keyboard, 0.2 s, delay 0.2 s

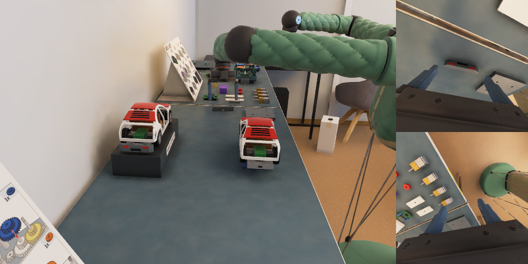R 425 309 1612, -4 99 -13, 94 0 -35, 71. L 117 428 1467, 2 93 -37, 100 -1 5, 108. Camera 1336, 0 38 93, 100 -1 0

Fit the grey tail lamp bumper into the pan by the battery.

L> f1
